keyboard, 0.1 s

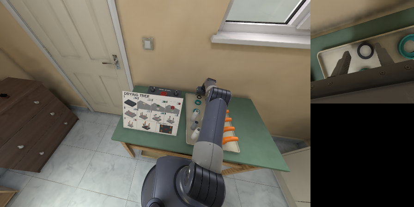R 435 725 708, 6 93 36, 99 0 -16, 58. Base. Head 10 51. Camera 769, 0 77 63, 100 0 0

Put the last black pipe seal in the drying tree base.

> d1 f2 w1
